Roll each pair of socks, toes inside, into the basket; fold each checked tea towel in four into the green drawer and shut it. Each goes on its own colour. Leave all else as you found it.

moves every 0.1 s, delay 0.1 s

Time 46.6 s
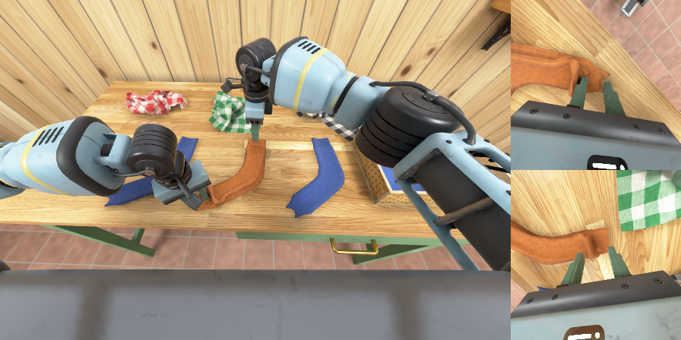C555 R503598355500600500510500599044e558544301 L463611302508600504411509455029e384554279 E500555

L501504500
L500504500
L500504499
L500500500
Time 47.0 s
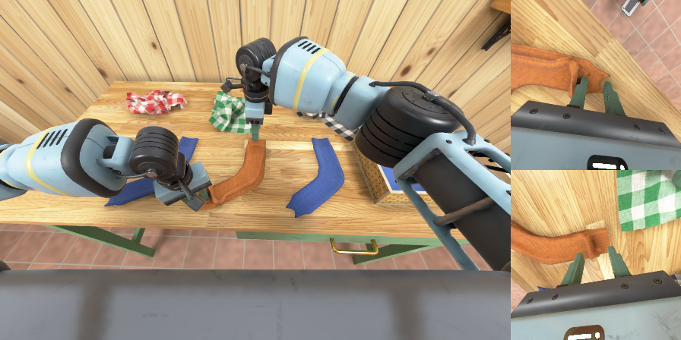C555 R503598355500600500510500599044e558544301 L463612302508600504411509455029e384554280 E500555

hold
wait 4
L500501500
hold
L500502500500500500495
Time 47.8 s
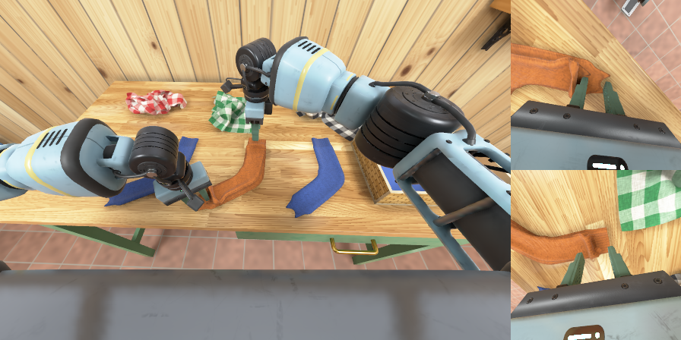C555 R503598355500600500510500599044e558544301 L463611302508600504411509455029e384554279 E500555

L501502500
L502502500499501500493
L502502501
L502502501500500500496
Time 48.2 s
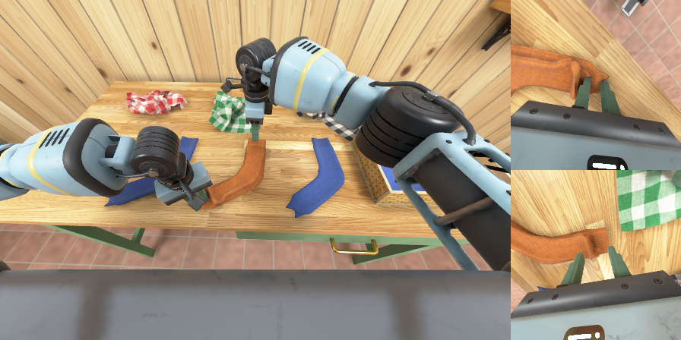C555 R503598355500600500510500599044e558544301 L464612302508600503411509455020e385554280 E500555

L502502501
L502502501500500500496
L503502501
L503502501500500500497
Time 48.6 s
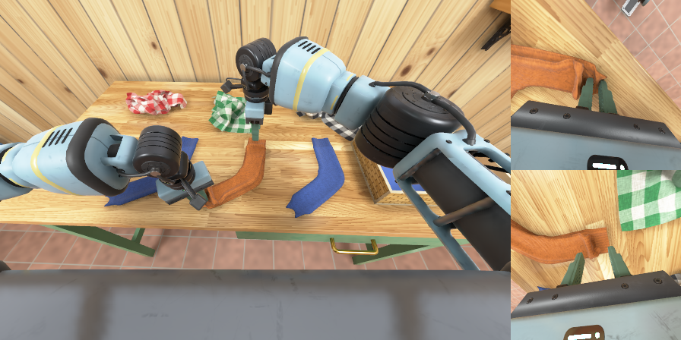C555 R503598355500600500510500599044e558544301 L464612302508600504411509455012e385555281 E500555

hold
L502502501500500500497
hold
L502503501
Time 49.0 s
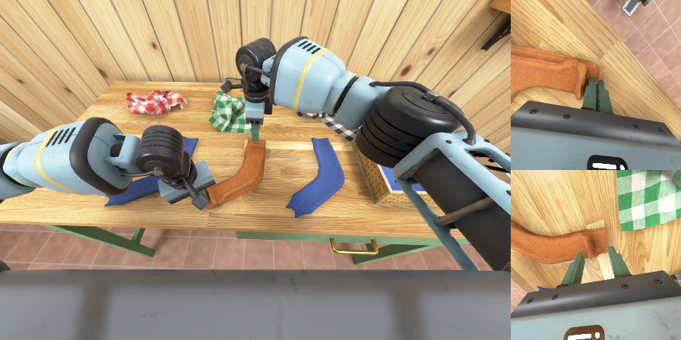C555 R503598355500600500510500599044e558544301 L465612303508600504411509455003e386555281 E500555

L502502501
hold
hold
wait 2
L502497501498500503500
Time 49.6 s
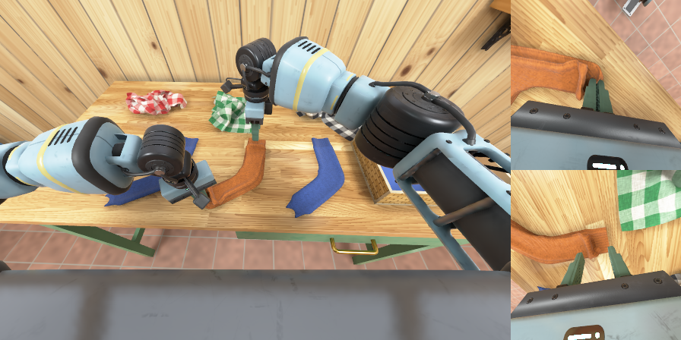C555 R503598355500600500510500599044e558544301 L466612303508600504411509455003e387555282 E500555

L503493501495500507500
L505492502495500509500
L505492503495500510500
L505493503494500511500
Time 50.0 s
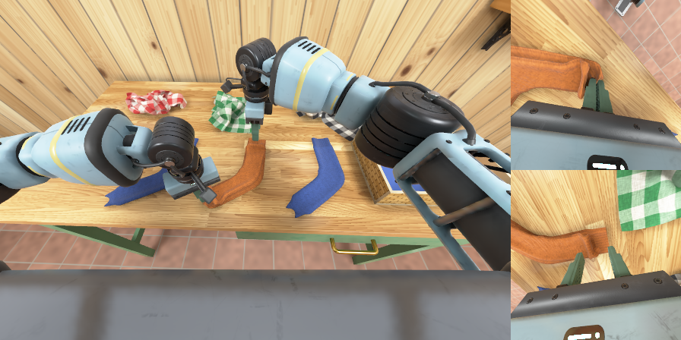C555 R503598355500600500510500599044e558544301 L467609303499600499411499455002e392553286 E500555

L505494503493500513500
L506495503493500513500
L507495503494500513500e532487516
L508497502494500513500e534482516
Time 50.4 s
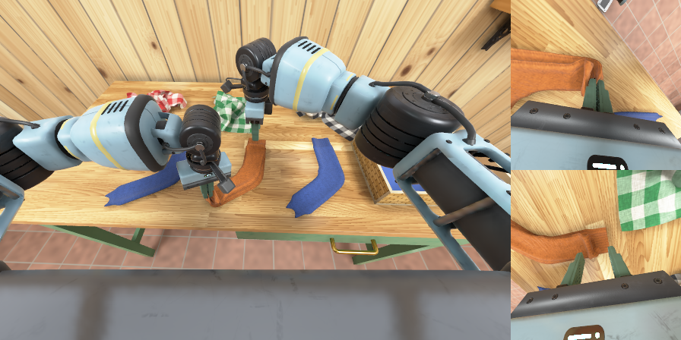C555 R503598355500600500510500599044e558544301 L469607305481598489413479456002e404551293 E500555

L508498503493500513500e536481514
L508499504493500514500e537484511
L508499505494500513500e537485509
L507501504493500513500e537487507
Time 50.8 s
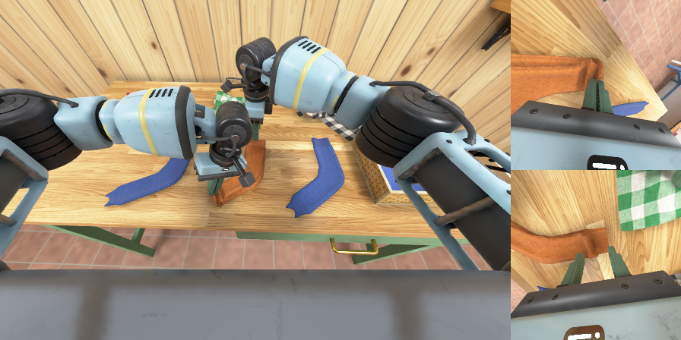C555 R503598355500600500510500599044e558544301 L473606306462590480419457459002e419543299 E500555

L507500504493500513500e537489505
L508500504494501511500e536491503
L508502503495501510500e534493501
L508503504496500509500e534495500
